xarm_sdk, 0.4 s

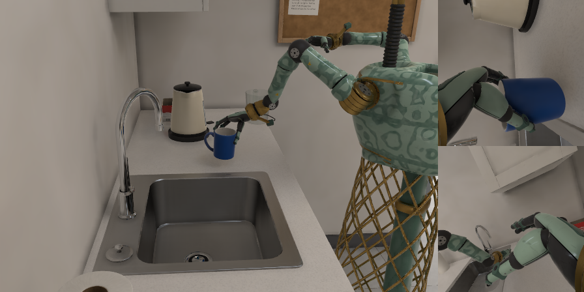R 374 -75 1306, -35 90 -26, 90 40 18, 81, tips 13 -10 103, 18 89 104, 3 90 105. L 487 308 1026, 11 62 -77, -99 -3 -16, 73, tips 14 4 105, 18 -80 105, 3 -82 106. Camera -435 1396 1566, 61 -70 -37, -75 -66 0
right.set_servo_cartesian([373.5, -75.2, 1306.3, 146.1, -71.5, 146.4])
right.set_gripper_position(850)
right.move_thumb(12.6, -10.2, 103.3)
right.move_index(17.8, 89.0, 104.3)
right.move_middle(3.4, 89.5, 105.3)
left.set_servo_cartesian([487.3, 308.1, 1026.2, -168.3, 37.8, -80.9])
left.set_gripper_position(766)
left.move_thumb(13.8, 4.2, 105.1)
left.move_index(18.1, -80.3, 105.4)
left.move_middle(3.4, -81.9, 105.6)

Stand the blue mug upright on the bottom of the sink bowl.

right.set_servo_cartesian([373.7, -76.5, 1306.1, 145.9, -71.5, 146.5])
left.set_servo_cartesian([465.9, 375.5, 1027.7, -169.6, 37.8, -81.3])
left.set_gripper_position(609)
left.move_thumb(12.9, -27.8, 106.1)
left.move_index(17.1, -59.7, 106.0)
left.move_middle(4.3, -66.9, 105.4)
